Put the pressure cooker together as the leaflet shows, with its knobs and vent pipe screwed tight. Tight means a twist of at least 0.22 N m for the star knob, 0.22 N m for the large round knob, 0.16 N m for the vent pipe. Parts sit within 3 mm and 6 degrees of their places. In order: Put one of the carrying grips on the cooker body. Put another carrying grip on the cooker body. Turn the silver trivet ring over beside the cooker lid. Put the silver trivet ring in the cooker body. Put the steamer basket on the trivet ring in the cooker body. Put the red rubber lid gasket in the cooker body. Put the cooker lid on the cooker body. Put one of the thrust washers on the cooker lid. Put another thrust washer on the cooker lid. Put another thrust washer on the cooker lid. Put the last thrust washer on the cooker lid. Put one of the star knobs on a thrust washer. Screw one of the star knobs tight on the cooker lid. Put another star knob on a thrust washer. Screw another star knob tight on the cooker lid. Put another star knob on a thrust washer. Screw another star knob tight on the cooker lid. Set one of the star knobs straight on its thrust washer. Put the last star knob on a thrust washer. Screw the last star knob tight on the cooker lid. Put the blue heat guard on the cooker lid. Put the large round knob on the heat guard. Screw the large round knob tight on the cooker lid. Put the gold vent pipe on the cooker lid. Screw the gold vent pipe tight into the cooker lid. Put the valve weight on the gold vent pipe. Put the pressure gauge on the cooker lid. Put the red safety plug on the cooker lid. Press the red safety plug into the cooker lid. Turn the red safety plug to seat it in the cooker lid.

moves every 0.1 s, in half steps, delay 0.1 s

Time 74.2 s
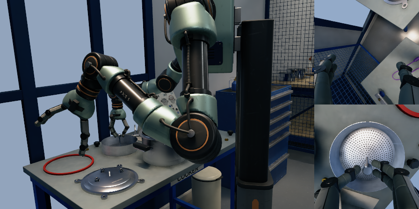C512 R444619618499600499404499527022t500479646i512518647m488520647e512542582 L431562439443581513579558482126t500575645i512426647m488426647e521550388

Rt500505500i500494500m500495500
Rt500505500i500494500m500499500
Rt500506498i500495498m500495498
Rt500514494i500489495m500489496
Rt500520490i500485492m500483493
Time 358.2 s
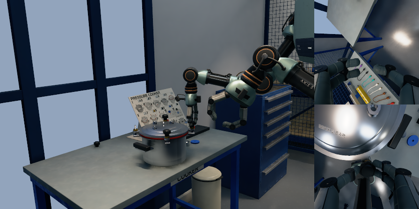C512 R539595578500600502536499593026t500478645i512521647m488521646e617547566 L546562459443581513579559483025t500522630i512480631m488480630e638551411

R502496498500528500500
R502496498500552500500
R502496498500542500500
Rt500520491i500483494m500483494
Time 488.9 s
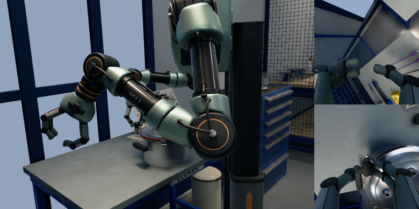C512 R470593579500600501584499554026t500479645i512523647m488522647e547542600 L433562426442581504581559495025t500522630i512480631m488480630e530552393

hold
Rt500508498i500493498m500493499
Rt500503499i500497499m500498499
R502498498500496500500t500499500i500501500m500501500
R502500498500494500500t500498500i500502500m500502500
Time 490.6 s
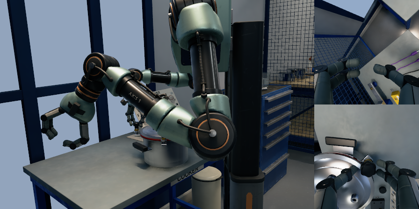C512 R472593579499600500421499562041t500471646i512529647m488529647e548542600 L433562426442581504581559495025t500522630i512480631m488480630e530552393

R502498502498386500500
R502498502498384500500
R502498502500384500500
R500498500500384500500
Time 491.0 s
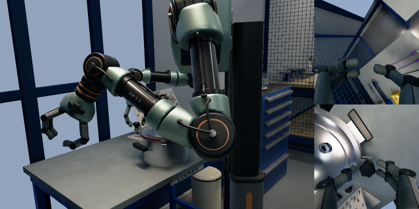C512 R472593581500600498401500483041t500471646i512529647m488529647e547541601 L433562426442581504581559495025t500522630i512480631m488480630e530552393

R500498500500386500500
R500498500500384502500
R502498500500382502500
R502498500500384500500
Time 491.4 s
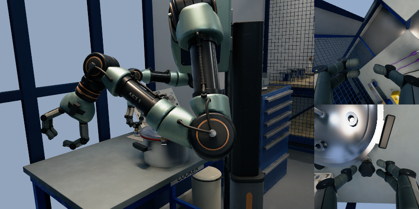C512 R471593581501600499446499416041t500471646i512529647m488529647e547541601 L433562426442581504581559495025t500522630i512480631m488480630e530552393

R500498500500386500500
R500498500500384500500
R500498498500386500500
R500500498500388500500
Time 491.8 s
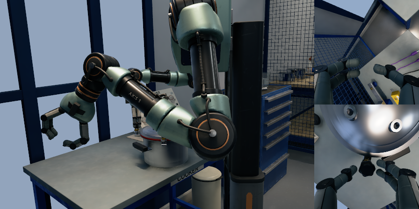C512 R470593581502600499526499404041t500471646i512529647m488529647e547541601 L433562426442581504581559495025t500522630i512480631m488480630e530552393

R500498498500386502500
R502498498500384502500
R502498498500392500500
R502498498502432500500
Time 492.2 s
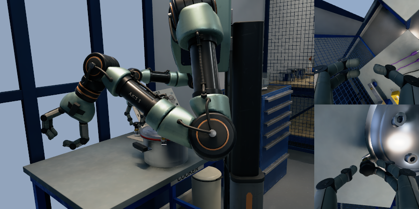C512 R469593580501600500589499454041t500471646i512529647m488529647e547541601 L433562426442581504581559495025t500522630i512480631m488480630e530552393

R502498498502472500500
hold
hold
R502498500500502500500t500505500i500495500m500495500
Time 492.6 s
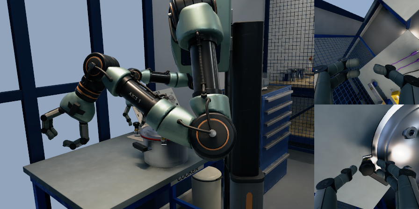C512 R469593579501600502597499474041t500471646i512529647m488529647e547542600 L433562426442581504581559495025t500522630i512480631m488480630e530552393

R502500500500504500500i500494500
R502500500500506500500t500505500i500494500m500494500
R502498500500514500500t500505500i500494500m500494500
R502498500500550502500t500501500i500497500m500494500
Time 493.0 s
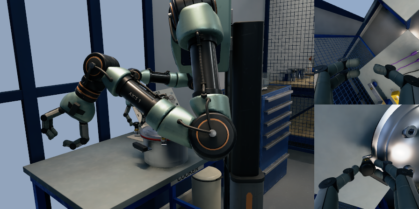C512 R469593579501600501596499470031t500475646i512524647m488523647e547542600 L433562426442581504581559495025t500522630i512480631m488480630e530552393

R502498500500590502500t500502499i500498499m500499499
R502498500500610500500t500505498i500495498m500496498
R502498502500616500500t500509497i500493498m500494498
R502498502500616500500t500511497i500492498m500493498
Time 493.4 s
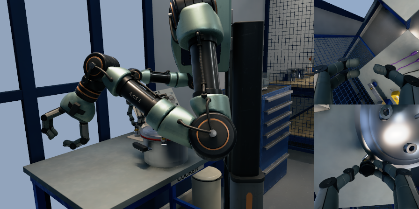C512 R469593580502600501559499419028t500477645i512523647m488522646e547542600 L433562426442581504581559495025t500522630i512480631m488480630e530552393

R504498500500616500500m500493498
R504496500500616500500m500492498
R504496498500614502500
R504498498500614502500i500492497
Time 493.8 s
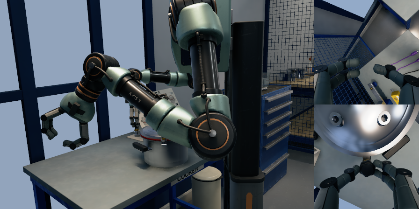C512 R470593581502600499479500402027t500478645i512522647m488522647e547541601 L433562426442581504581559495025t500522630i512480631m488480630e530552393

R504496496500614500500
R504496496500616500500
R502496496500614500500
R504496496500616500500
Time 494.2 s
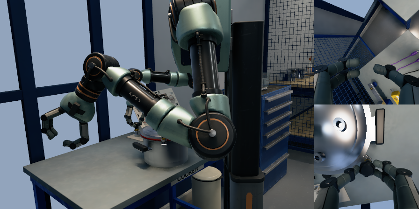C512 R471593581500600499414500449027t500477645i512522646m488521647e547541601 L433562427442581504581559494025t500522630i512480631m488480630e530552393

R504496496500616500500
R502496496500616500500
R502498496500616500500
R502498496500616502500
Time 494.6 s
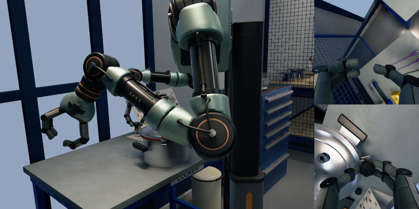C512 R472593580500600499405500530027t500477645i512522646m488521647e547541601 L433562427442581504581559495025t500522630i512480631m488480630e530552393

R502496496500612502500
R500496496500614500500
R500496496500616500500
R500496496500616500500
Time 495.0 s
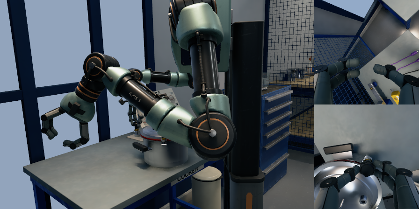C512 R472593579499600500457500590027t500478645i512522646m488521647e547541601 L433562427442581504581559494025t500522630i512480631m488480630e530552393

R500496498500616500500
R500498498500616500500
R498498498502616500500
R498496500502614500500
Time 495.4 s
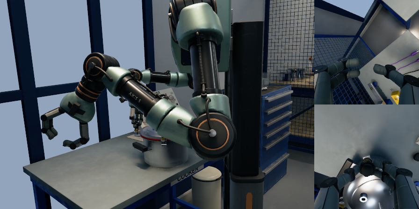C512 R471594579499600501539500592027t500478645i512522646m488521647e547542600 L433562427442581504581559494025t500522630i512480631m488480630e530552393

R500496500500608500500
R500498500500570500500
R500498500500526500500
hold
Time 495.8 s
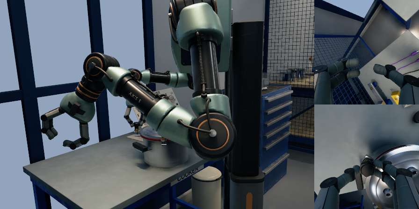C512 R470594579500600501585499553027t500478645i512523646m488522647e547542600 L433562426442581504581559495025t500522630i512480631m488480630e530552393

hold
Rt500507498i500494499m500494498
R502496500500496500500t500502499i500498499m500498499
R502498500500494500500t500499500i500501500m500501500
R502498500500486500500t500498500i500502500m500502500
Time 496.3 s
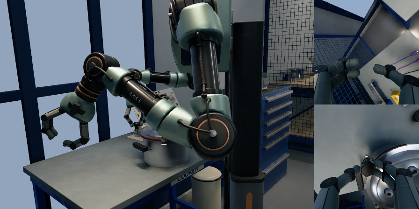C512 R470593579500600501585499553028t500478645i512523647m488522647e547542600 L433562426442581504581559495025t500522630i512480631m488480630e530552393

R502498498500450502500t500497500i500503500m500503500
R504498498500408502500t500496500i500504500m500504500
R504498498500388500500t500495500i500504500m500505500
R502498498500386500500i500502500
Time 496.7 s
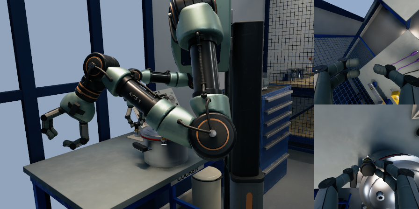C512 R471593578499600501561500579035t500474646i512526647m488526647e547542600 L433562426442581504581559495025t500522630i512480631m488480630e530552393

R502498500500388500500m500502500
R504498500500384500500
R506498501500382500500
R506500499500386500500
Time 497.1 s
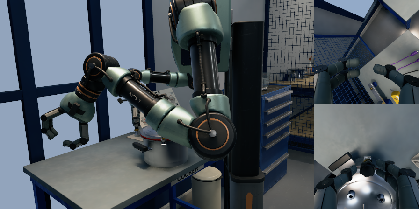C512 R471593579499600500483500598041t500471646i512528647m488529647e547542600 L433562426442581504581559495025t500522630i512480631m488480630e530552393

R504498500500384500500
R504498500500384500500
R502498500500384502500
R502500500500386502500
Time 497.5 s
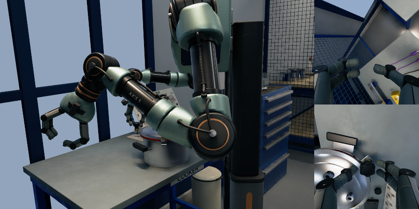C512 R472593580499600499415500553041t500471646i512528647m488529647e547542600 L433562426442581504581559495025t500522630i512480631m488480630e530552393

R502498502500384500500
R504498502500386500500
R502498502500386500500
R502498500500386500500
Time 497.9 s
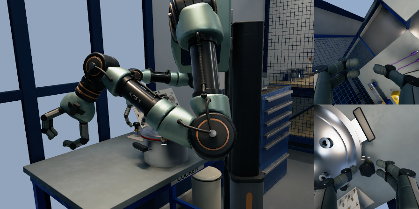C512 R472593581500600498404499473041t500471646i512528647m488529647e548541601 L433562426442581504581559495025t500522630i512480631m488480630e530552393

R500498500500384500500
R500498500500384500500
R500498500500386500500
R500498500500384500500
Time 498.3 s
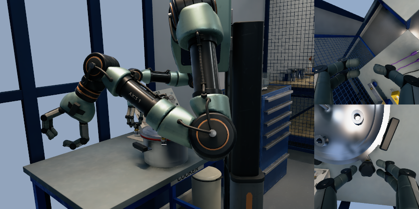C512 R471593581501600499455499411041t500471646i512528647m488529647e547541601 L433562426442581504581559495025t500522630i512480631m488480630e530552393

R500498500500386500500
R502498500500386502500
R502498498500386502500
R502498498500388500500
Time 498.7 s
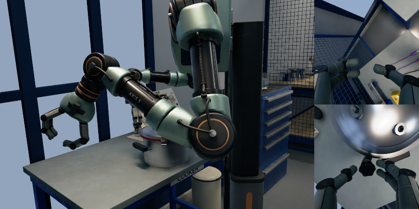C512 R470593581502600500536499407041t500471646i512528647m488529647e547541602 L433562426442581504581559495025t500522630i512480631m488480630e530552393

R500498498500386500500
R500498498500394500500
R502498498500430500500
hold
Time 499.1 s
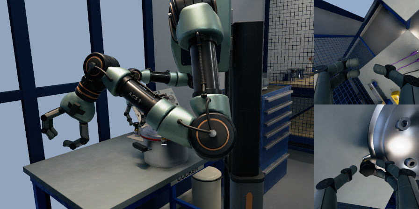C512 R469593580501600501592499462041t500471646i512528647m488529647e547541601 L433562426442581504581559495025t500522630i512480631m488480630e530552393

R502500500500496502500
hold
hold
Rt500504500i500495500m500495500
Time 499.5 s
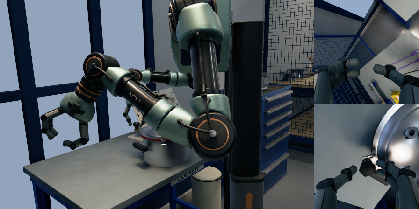C512 R469593580501600501596500473041t500471646i512528647m488529647e547541601 L433562426442581504581559495025t500522630i512480631m488480630e530552393

R502498498502502500500t500505500m500494500
R502498498502506500500t500505500i500495500m500494500
R502496498500514500500t500505500i500495500m500494500
R504498500500550500500t500505500i500494500m500494500
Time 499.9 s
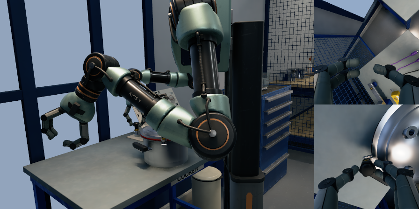C512 R469593580501600501596500471032t500475646i512524647m488524647e547542600 L433562426442581504581559495025t500522630i512480631m488480630e530552393

R502498502500590500500t500501499i500499499m500498499
R502498500500612500500t500504498i500497498m500496498
R502500500500614500500t500508497i500494498m500494498
R504498500500614500500t500510497i500492498m500492498
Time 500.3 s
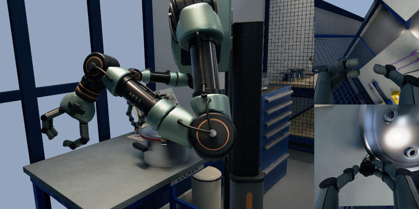C512 R470593580502600501566499425029t500476645i512523647m488522647e547541601 L433562426442581504581559495025t500522630i512480631m488480630e530552393

R504498500500616500500i500493498m500492498
R504498498500616500500
R504496498500614500500
R504496498500614500500
